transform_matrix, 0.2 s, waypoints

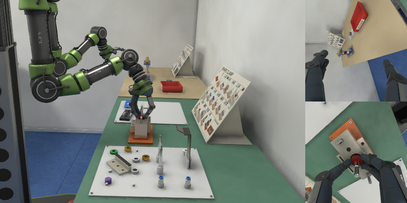R 461 -211 894, 0 0 -100, -71 71 0, 20, tips 0 -19 145, 12 18 146, -12 18 146. L 468 491 1026, 71 50 -50, -41 -28 -87, 126, tips 0 75 145, 12 -74 147, -12 -74 147. Base. Camera 188 -1301 1282, 27 92 -28, 96 -27 4
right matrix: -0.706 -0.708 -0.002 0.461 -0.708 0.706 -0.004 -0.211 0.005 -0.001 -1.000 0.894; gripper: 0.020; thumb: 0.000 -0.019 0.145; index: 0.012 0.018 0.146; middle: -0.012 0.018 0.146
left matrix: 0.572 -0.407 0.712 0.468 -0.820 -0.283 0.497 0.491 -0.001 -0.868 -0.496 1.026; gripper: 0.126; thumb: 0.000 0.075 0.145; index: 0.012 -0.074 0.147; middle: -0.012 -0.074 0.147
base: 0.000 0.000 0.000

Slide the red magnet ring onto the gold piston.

right matrix: -0.706 -0.708 0.000 0.461 -0.708 0.706 -0.003 -0.211 0.002 -0.002 -1.000 0.893; gripper: 0.006; thumb: 0.000 -0.012 0.142; index: 0.012 0.013 0.145; middle: -0.012 0.012 0.144
left matrix: 0.572 -0.408 0.712 0.468 -0.820 -0.283 0.498 0.491 -0.002 -0.868 -0.496 1.025
